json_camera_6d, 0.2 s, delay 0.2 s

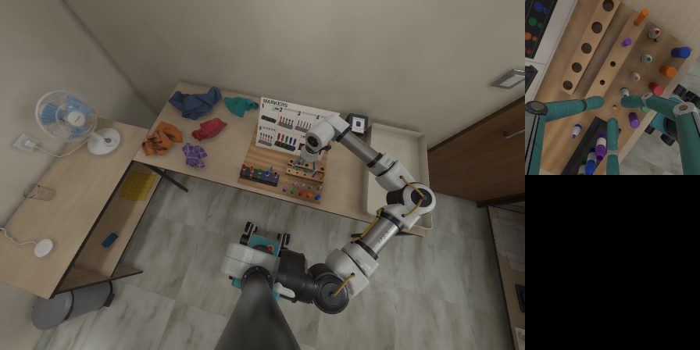R 204 -38 904, 0 36 93, -26 90 -35, 26, tips 0 -19 200, 16 10 199, -17 10 199. Base. Camera 998, 0 -36 -93
{"arm": {"position": [0.204, -0.038, 0.904], "rotation": [0.965, 0.244, -0.092, -0.261, 0.901, -0.346], "gripper": 0.026, "thumb": [0.000, -0.019, 0.200], "index": [0.016, 0.010, 0.199], "middle": [-0.017, 0.010, 0.199]}, "base": [0.000, 0.000, 0.000]}

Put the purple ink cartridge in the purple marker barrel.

{"arm": {"position": [0.292, -0.025, 0.937], "rotation": [0.965, 0.242, -0.097, -0.261, 0.901, -0.346], "gripper": 0.026, "thumb": [0.000, -0.019, 0.200], "index": [0.017, 0.010, 0.199], "middle": [-0.017, 0.010, 0.199]}, "base": [0.000, 0.000, 0.000]}
